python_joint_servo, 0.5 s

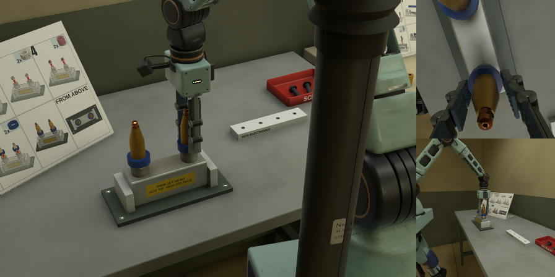R joints -8 32 17 102 -11 47 -72, 490 179 129, 0 2 -100, 98 20 0, 46. Torso joints 405. Base. Camera -476 335 775, 82 -17 -55, -21 -98 -2
arm.servo_j([-0.134, 0.554, 0.296, 1.785, -0.190, 0.826, -1.259])
arm.gripper.move(0.046)
torso.move(0.405)
base.move(0.000, 0.000, 0.000)

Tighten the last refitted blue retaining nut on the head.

arm.servo_j([-0.346, 0.549, 0.032, 1.766, -0.015, 0.832, -0.265])
arm.gripper.move(0.036)
